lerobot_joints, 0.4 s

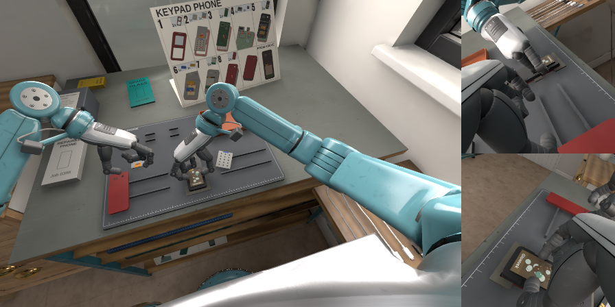R joints 52 14 -47 86 79 -89 -31, 408 0 17, -34 0 -94, -1 100 0, 17, tips 17 25 107, 17 69 108, 6 45 63. L joints 55 29 -38 84 91 -98 -42, 450 147 55, -34 -1 -94, -1 100 -1, 32, tips 16 -15 109, 16 -80 109, 6 -44 74. Torso joints 294. Base. Camera 143 -20 479, 56 -16 -81, -28 -96 0
{"right_j1.pos": 52.0, "right_j2.pos": 13.6, "right_j3.pos": -47.5, "right_j4.pos": 86.3, "right_j5.pos": 78.8, "right_j6.pos": -89.1, "right_j7.pos": -30.8, "right_grip.pos": 18, "right_thumb_x.pos": 16.9, "right_thumb_y.pos": 24.8, "right_thumb_z.pos": 106.6, "right_index_x.pos": 17.1, "right_index_y.pos": 69.2, "right_index_z.pos": 108.2, "right_middle_x.pos": 6.3, "right_middle_y.pos": 44.5, "right_middle_z.pos": 63.2, "left_j1.pos": 55.3, "left_j2.pos": 29.4, "left_j3.pos": -38.4, "left_j4.pos": 84.0, "left_j5.pos": 90.6, "left_j6.pos": -98.5, "left_j7.pos": -41.9, "left_grip.pos": 34, "left_thumb_x.pos": 15.8, "left_thumb_y.pos": -14.5, "left_thumb_z.pos": 108.6, "left_index_x.pos": 15.8, "left_index_y.pos": -80.0, "left_index_z.pos": 109.4, "left_middle_x.pos": 6.2, "left_middle_y.pos": -43.6, "left_middle_z.pos": 74.1, "t1.pos": 294.0, "forward.pos": 0.0, "left.pos": 0.0, "turn_left.pos": 0.0}

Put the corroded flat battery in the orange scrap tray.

{"right_j1.pos": 54.1, "right_j2.pos": 14.3, "right_j3.pos": -45.8, "right_j4.pos": 87.4, "right_j5.pos": 80.1, "right_j6.pos": -90.9, "right_j7.pos": -28.1, "right_grip.pos": 2, "right_thumb_x.pos": 16.9, "right_thumb_y.pos": 29.6, "right_thumb_z.pos": 105.2, "right_index_x.pos": 18.1, "right_index_y.pos": 62.7, "right_index_z.pos": 105.9, "right_middle_x.pos": 6.3, "right_middle_y.pos": 44.6, "right_middle_z.pos": 63.0, "left_j1.pos": 55.3, "left_j2.pos": 29.4, "left_j3.pos": -38.4, "left_j4.pos": 84.0, "left_j5.pos": 90.6, "left_j6.pos": -98.5, "left_j7.pos": -41.9, "left_grip.pos": 34, "left_thumb_x.pos": 16.2, "left_thumb_y.pos": -14.1, "left_thumb_z.pos": 108.8, "left_index_x.pos": 15.8, "left_index_y.pos": -79.9, "left_index_z.pos": 109.5, "left_middle_x.pos": 6.2, "left_middle_y.pos": -43.4, "left_middle_z.pos": 73.4, "t1.pos": 294.0, "forward.pos": 0.0, "left.pos": 0.0, "turn_left.pos": 0.0}
